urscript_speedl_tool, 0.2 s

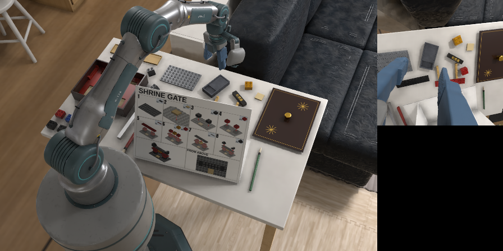R 43 1210 1108, 8 99 -7, 66 -11 -74, 67. Base. Camera 1376, -6 82 56, 100 7 0

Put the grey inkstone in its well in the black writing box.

speedl(in_tool([-0.002, -0.010, 0.093, 0.00, 0.00, 0.00]), a=5)
rq_move(65)
set_base([0.000, 0.000, 0.00])
